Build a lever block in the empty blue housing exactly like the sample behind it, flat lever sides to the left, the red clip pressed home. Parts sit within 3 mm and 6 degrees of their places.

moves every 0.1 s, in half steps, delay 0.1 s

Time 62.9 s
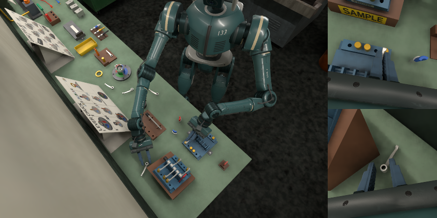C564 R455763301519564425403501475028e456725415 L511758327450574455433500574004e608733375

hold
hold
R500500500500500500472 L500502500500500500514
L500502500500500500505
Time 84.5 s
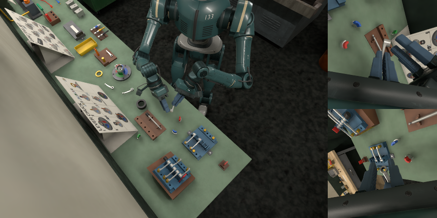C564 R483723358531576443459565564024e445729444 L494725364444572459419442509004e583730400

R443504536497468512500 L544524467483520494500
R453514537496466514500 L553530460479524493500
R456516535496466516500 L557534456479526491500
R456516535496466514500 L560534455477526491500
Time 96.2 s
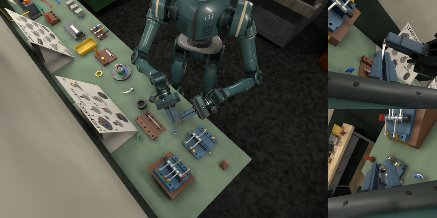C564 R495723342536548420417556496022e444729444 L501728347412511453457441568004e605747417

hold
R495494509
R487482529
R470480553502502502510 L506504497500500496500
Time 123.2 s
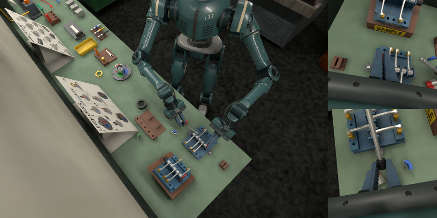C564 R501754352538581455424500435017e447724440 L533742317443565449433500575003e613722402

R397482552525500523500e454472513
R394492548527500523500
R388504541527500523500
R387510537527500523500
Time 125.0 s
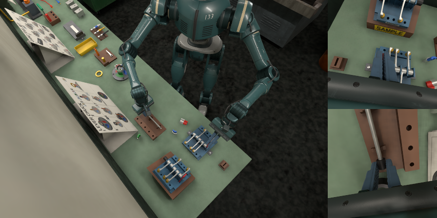C564 R452763372505600494424500435017e430715446 L533742317443565449433500574003e613722402

R500514502500500500515
R500508500500500500511
hold
hold
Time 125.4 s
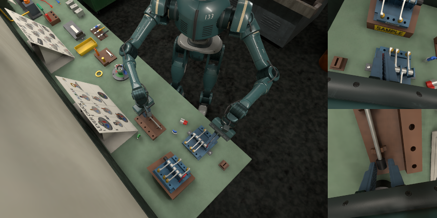C564 R452765372504600494424499435028e430716446 L533742317443565449433500574003e613722402

hold
R500500500496500496500
R500500500491500491500
R500502500484500484500
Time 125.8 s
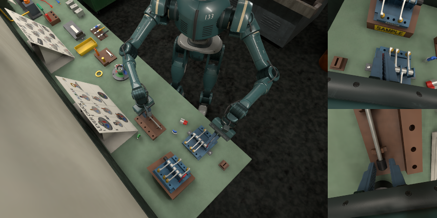C564 R452765372506600493424499435028e430716447 L533742317443565449433500574003e613722402

R502500498478500479500
R500500500475500477500
R500498498473500477500
R500498500473500477500
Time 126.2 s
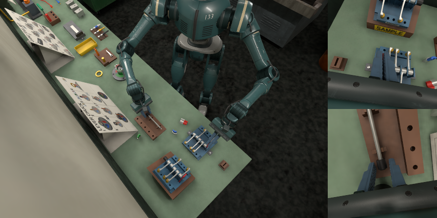C564 R452765372522594474424500435028e422722457 L533742317443565449433500575003e613722402

R502498500475500475500
R502498500475500475500
R500498500475500477500
R498498500476500481500
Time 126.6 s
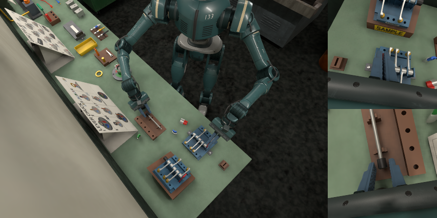C564 R453765372536584460424501435028e419726465 L533742317443565449433500575003e613722402

R498498500482500484500
R502498500487500488500e500520520
R500500500493500493500
hold
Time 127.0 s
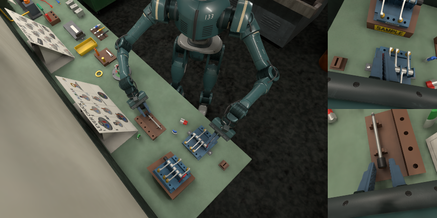C564 R453765372544575450424500435028e417730472 L533742317443565449433500574003e613722402

R500498500498500498500
R500500500
hold
hold
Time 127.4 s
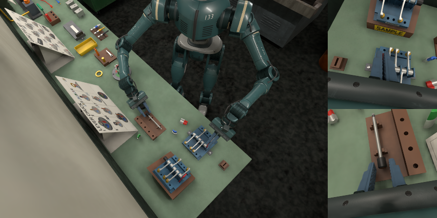C564 R453765372545574449424501435028e417731473 L533742317443565449433500574003e613722402

R502500500
R504500500500500500472
hold
hold
hold
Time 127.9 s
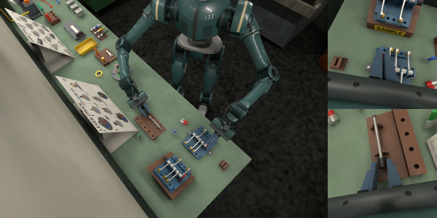C564 R453765372545573449424501435018e417731473 L533742317443565449433500574003e613722402

hold
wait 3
R500480500
R504458500
R522436499
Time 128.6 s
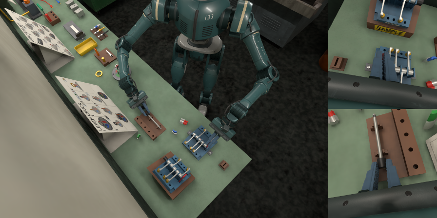C564 R453762372545574449424501435017e417731473 L533742317443565449433500574003e613722402

R543436497
R567450492
R586472492
R594492491
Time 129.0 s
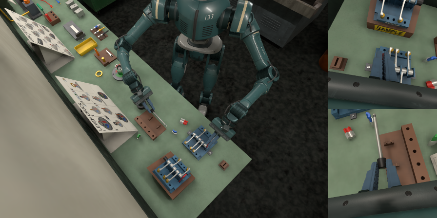C564 R464751371545574449424501435017e417727469 L533742317443565449433500574003e613722402

R593504493
R590516492
R581524493
R568528490
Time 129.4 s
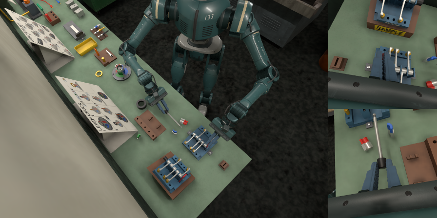C564 R483753369545574449424501435017e424730461 L533742317443565449433500574003e613722402

R552526484
R537524480
R522520480
R509512489
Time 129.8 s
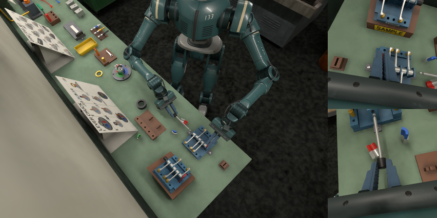C564 R493758366545574449424501434017e431733456 L533742317443565449433500574003e613722402

R502504496
hold
hold
R502500498500498500500
R507500495
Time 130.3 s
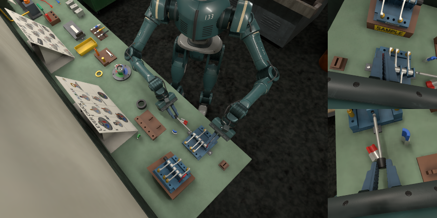C564 R494759365545574449424501434017e432733455 L533742317443565449433500574003e613722402

R509500493500498500500
R507500493
R507498493
R507498493
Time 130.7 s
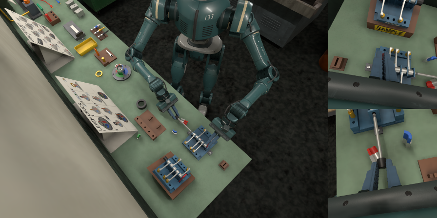C564 R495759364545574450425501433017e434733454 L533742317443565449433500574003e613722402

R507500493
R507502493
hold
R502500498
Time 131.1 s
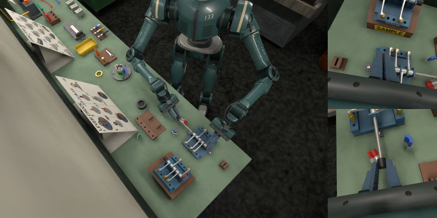C564 R497759362545574450425501433017e435732453 L533742317443565449433500574003e613722402

hold
hold
hold
R509500491
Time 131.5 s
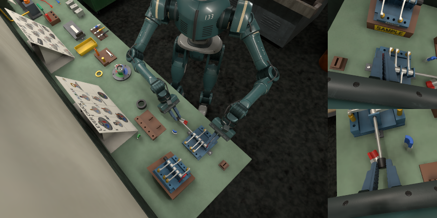C564 R497759362545574450425501433017e435732452 L533742317443565449433500574003e613722402

R518502480
R523500475
R521500476
R521500476
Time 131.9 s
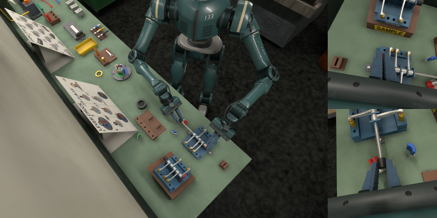C564 R500759358545574450425501434017e439732449 L533742317443565449433500574003e613722402

R521500476
R521500476
R521500476
R523500477
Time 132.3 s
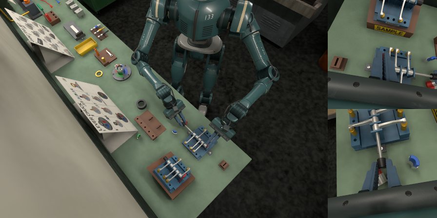C564 R505759353545574450425501433017e444730445 L533742317443565449433500574003e613722402

R523500477
R521500476
R521500476
R523500477
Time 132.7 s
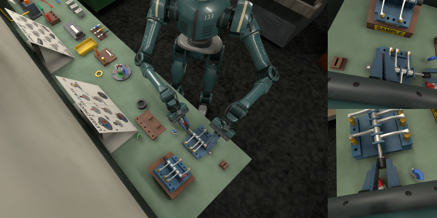C564 R509759348545574450425501433017e450728441 L533742317443565449433500574003e613722402

R521500476
R516500482
R511502489
R509500493
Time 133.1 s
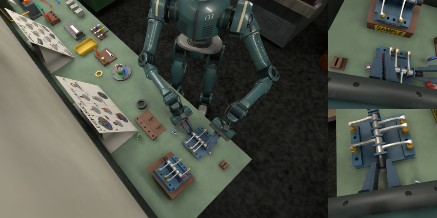C564 R513759343545574450425501433017e456726437 L533742317443565449433500574003e613722402

R507500493
R507500493
R505500495
hold
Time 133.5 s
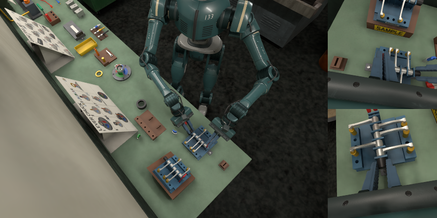C564 R514759342545574450425501434017e457725436 L533742317443565449433500574003e613722402

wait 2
L500504498
L500508498
L500512498
L502514500
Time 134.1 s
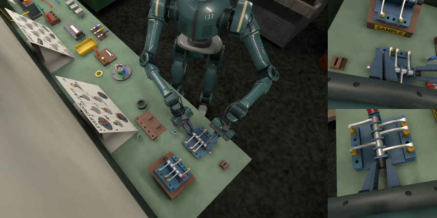C564 R514759342545574450425501433017e458725436 L533742317443565449433500574003e613722402

L502514500
L502512498
L500512498
L500512500
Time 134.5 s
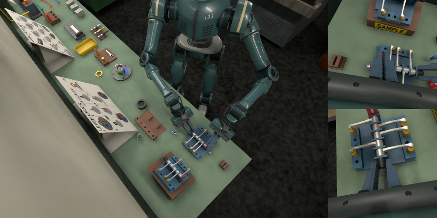C564 R514759342545574450425501433017e458725436 L533745317443565449433500574003e613723402

L500512498
L500512498
L500514498
L500512500
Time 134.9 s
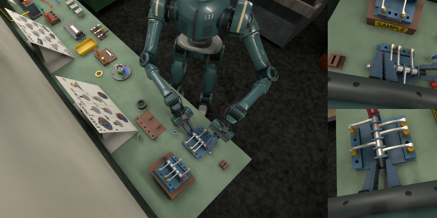C564 R514759342545574450425501433017e458725436 L533747317443565449433500575003e612724402

L500512498
L500514498
L502514498
L500512500
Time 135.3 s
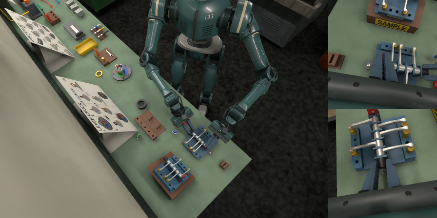C564 R514759342545574450425501433017e458725436 L533750317443565449433500574003e612725403

L500512500
L500512500
L500512498
L500512498
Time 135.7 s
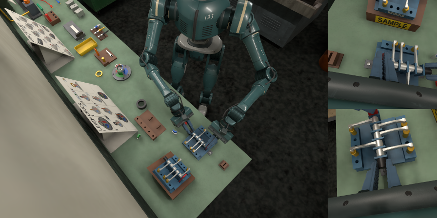C564 R514759342545574450425501433017e458725436 L533752317443565449433500574003e612726403

hold
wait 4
L500508500
hold
L500510500
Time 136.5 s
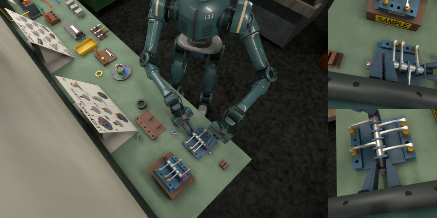C564 R514759342545574450425501433017e458725436 L533753317443564449433500574003e612726404

L500512498
hold
hold
L500506500
L500500500
L500498500
L500496500
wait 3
R500500500500500500500 L500500500
hold
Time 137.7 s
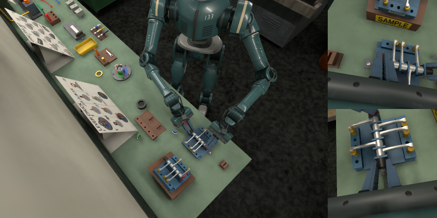C564 R514759342545574450425501433017e458725436 L533753317443565449433500574003e612726403

hold
hold
R500500500 L500500500
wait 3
R500500500500500500514 L500500500500500500514
R500500500500500500511 L500500500500500500513
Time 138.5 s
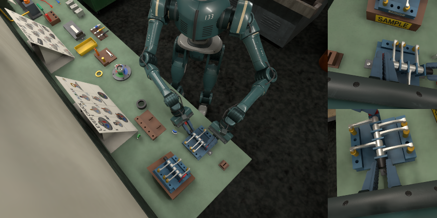C564 R514759342545574450425501433017e457725436 L533753317443565449433500574003e612726403

hold
hold
R498496502 L502496502
R493478507 L513476512
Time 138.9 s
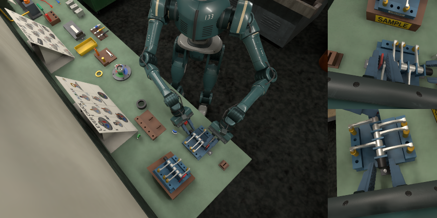C564 R514759342545574450425501433028e457725436 L533753317443565449433500574016e612726403

R484460514500500502510 L524452521
R469456527507496511500 L533430530
R455466537516492520500 L536418532
R451478537521492525500 L537414530
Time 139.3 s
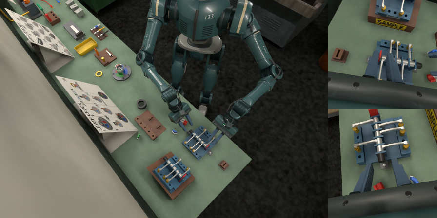C564 R509752346542578453427499432038e453722437 L538742322443565449433501574016e618723405

R452488535523490527500 L531422526
R454494531523490529500 L522440519
R454494531521490529500 L514460514
R456498531521490529500 L505482507
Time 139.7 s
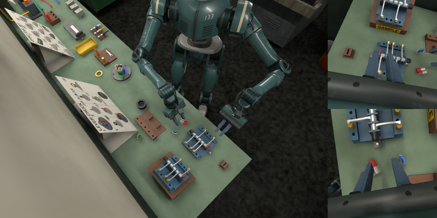C564 R499749354528591469432496427038e449714435 L544727327443565449433500574016e625717406

R454500531523490529500 L502494502
R454504531523490527500
R454506531523492527500
R454508531523492529500
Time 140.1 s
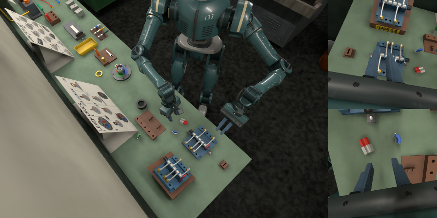C564 R489749360511598485438495422038e450708433 L545725327443565449433500575016e626716406

R456510531521490529500
R454514529521490527500
R454516529523490527500
R454516529521492529500
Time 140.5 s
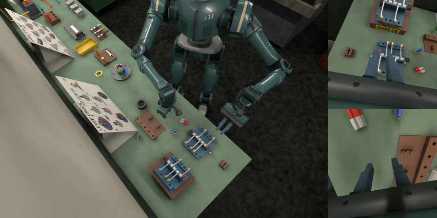C564 R480751366492600501444496417038e451705432 L545726327443565449433500574016e626716406

R457516527521492529500
R461514524519492524500
R469512521516492518500
R478508516511494513500
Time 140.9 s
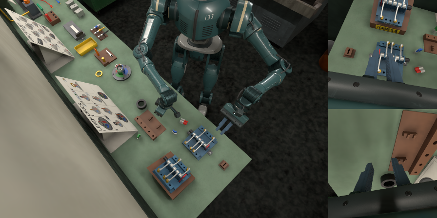C564 R471754372473595514450499413038e454704431 L545726327443565449433500574016e626716406

R487504509505498509500e500492498
R496502504502500504500
hold
hold
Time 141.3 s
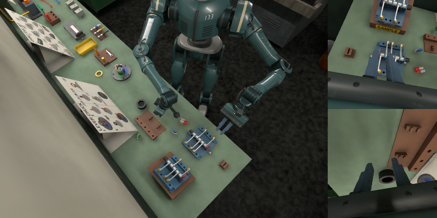C564 R469755373467593517452499412038e454703430 L545726327443565449433500574016e626716406

hold
B500502500
B500506500
B501513500
B501519500
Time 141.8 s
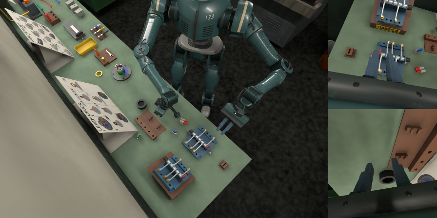C564 R470755373468593517452499412038e455703430 L546725327443565449433500574016e627716406

B502525500
B502529500
B502533500
B502535501
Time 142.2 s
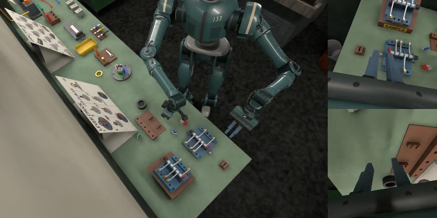C564 R480755369468593517452499412038e464703426 L556725323443565449433500574016e636716402

B502536501
B502536500
B502535500
B502532500
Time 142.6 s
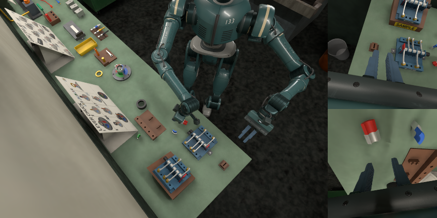C564 R495755363467593517452499412038e478703421 L570726317443565449433500574016e650716397

B502528500
B501524500
B501519500
B500512500
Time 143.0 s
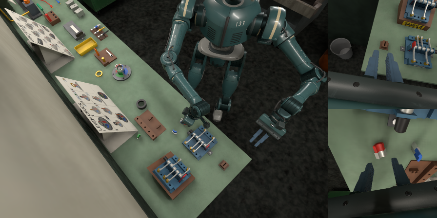C564 R505755359467593517452499412038e489703416 L581726313443565449433500574016e661716392

B500505500
hold
hold
hold
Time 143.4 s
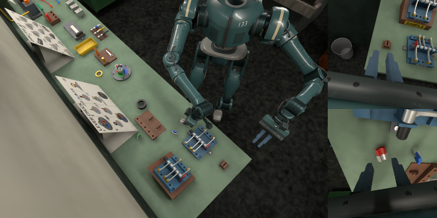C564 R507755358468593517452499412038e492703415 L583725312443565449433500574016e664716391

hold
R500520500500500500503
R500542502
R500548502500500500495
R500540500
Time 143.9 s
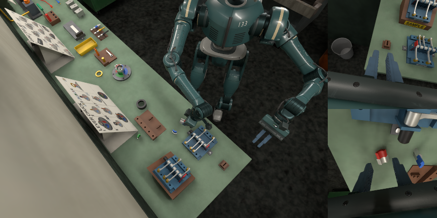C564 R507759358467593517452499412041e492705415 L583726312443565449433500574016e664716391

R500534500
R500526500500498500500
R500514500
hold
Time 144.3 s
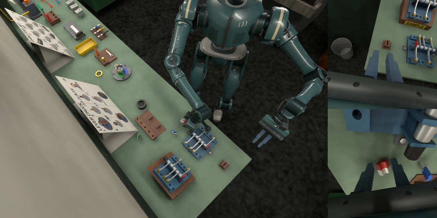C564 R507767358467593517452499412036e494708416 L583726312443565449433500574016e664716391

R500500500
R500500500500500500464
hold
hold
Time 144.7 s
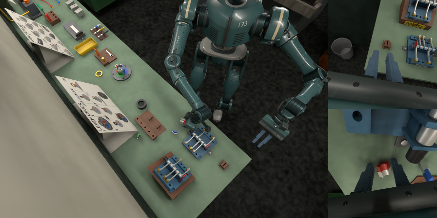C564 R507767358467593517453499412034e494708416 L583726312443565449433500574016e664716391

hold
hold
hold
R500494500497500494500
R502486500492500485500
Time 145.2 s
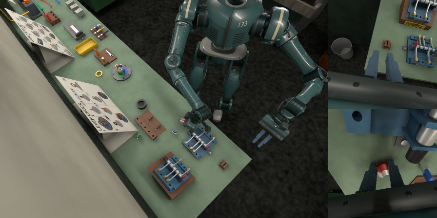C564 R507767358467593517453499412023e494708416 L583726312443565449433500574016e664716391

R502476500487502476500
R502470502485500472500
R502468502484500468500
R502472502484500468500
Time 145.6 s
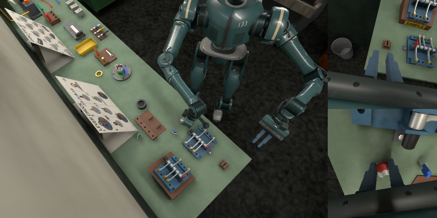C564 R508763358482598509452499412023e483708419 L583726312443565449433500574016e664716391

R498480502484500468500
R496486502484500468500
R496492502484500468500
R494496501484500468500
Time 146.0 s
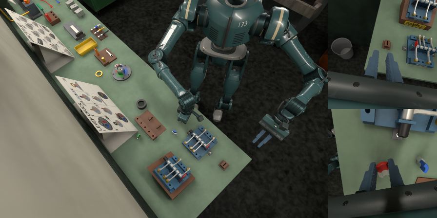C564 R507759359505600496452499412023e471710427 L583726312443565449433500574016e664716391

R492498503484500468500
R492498503482500466500
R492498503482500468500
R492498503484500468500
